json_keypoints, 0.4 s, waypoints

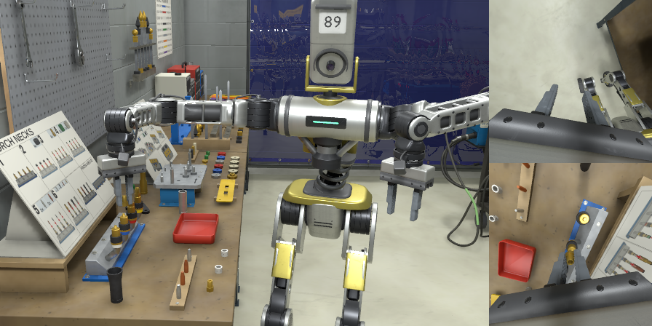R 476 -462 168, 1 0 -100, 73 -68 0, 15. L 375 223 183, 0 0 -100, -46 -89 0, 47. Base. Camera 1493 156 618, -92 -27 -29, -28 96 1
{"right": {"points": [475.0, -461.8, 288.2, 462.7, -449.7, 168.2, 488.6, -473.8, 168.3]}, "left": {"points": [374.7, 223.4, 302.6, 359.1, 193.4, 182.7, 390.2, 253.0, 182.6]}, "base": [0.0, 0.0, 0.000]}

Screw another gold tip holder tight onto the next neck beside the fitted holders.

{"right": {"points": [468.8, -470.1, 273.3, 460.6, -464.2, 153.3, 476.5, -476.3, 153.3]}, "left": {"points": [374.8, 223.6, 302.5, 359.2, 193.6, 182.6, 390.3, 253.2, 182.5]}}
